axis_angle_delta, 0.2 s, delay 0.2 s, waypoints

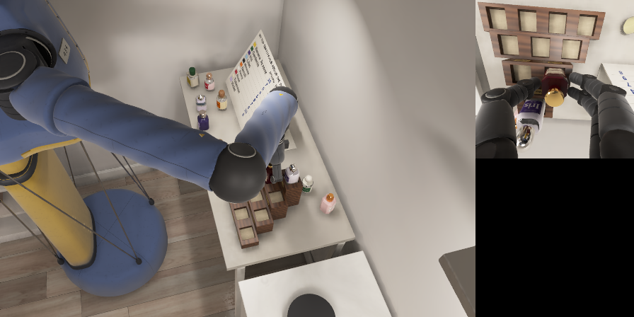R 708 -292 152, 0 0 -100, 0 100 0, 51, tips 0 -38 177, 15 36 178, -15 36 178. Base. Camera 383 -1058 1456, 14 54 -83, 97 -25 1

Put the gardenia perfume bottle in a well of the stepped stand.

position: 0.0 0.0 0.8; rotation: 0.79 0.32 0.52 0.1; gripper: 5.3; thumb: 0.0 -0.1 0.0; index: 0.0 0.0 0.0; middle: 0.0 0.0 0.0
base: 0.0 0.0 0.0
